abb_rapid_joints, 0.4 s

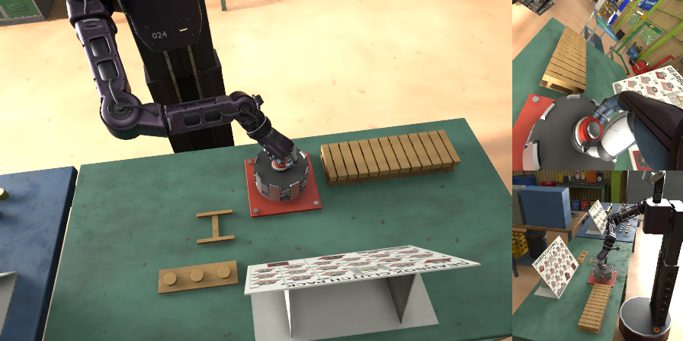R joints 66 2 -97 92 36 -58 52, 421 195 122, 1 -1 -100, 64 77 0, 34, tips 14 15 105, 21 62 105, 6 62 105, -9 36 47, -18 35 43. Torso joints 801. Base. Camera 986 17 912, -57 11 -81, 27 96 -6
MoveAbsJ [65.9,2.0,-97.1,91.7,36.4,-58.3,51.9], vmax, fine, tool0;
g_MoveTo 34.2;
Set_thumb [13.7,14.7,104.7];
Set_index [20.8,61.6,105.3];
Set_middle [6.0,61.5,105.4];
Set_ring [-8.7,35.9,47.1];
Set_little [-18.4,35.3,42.6];
Set_torso [800.7];
Set_base [0.0,0.0,0.0];

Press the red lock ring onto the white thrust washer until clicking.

MoveAbsJ [65.8,2.2,-97.0,91.8,36.4,-58.1,51.8], vmax, fine, tool0;
g_MoveTo 38.9;
Set_thumb [13.5,11.3,104.7];
Set_index [19.5,65.4,105.7];
Set_middle [6.3,64.9,105.6];
Set_ring [-9.0,35.3,46.9];
Set_little [-17.8,34.5,43.1];
Set_base [0.0,-0.1,0.0];
